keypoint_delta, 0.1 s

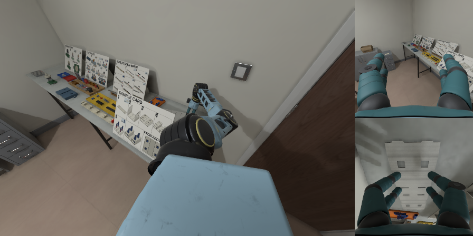R 92 582 644, -21 97 6, -29 0 -96, 52, tips 19 -33 131, 19 35 132, -19 35 132, -19 -35 132. L -423 124 -151, -49 7 87, 87 6 49, 112, tips 19 66 131, 19 -66 131, -19 -66 131, -19 66 131. Base. Head -80 44. Camera 641, 0 70 72, 100 0 0

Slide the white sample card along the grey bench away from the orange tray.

R500501501499500498502502509t500503500i500495500m500495500r500505500 L500500500504501501502500505t500500500r500500500 B500500500
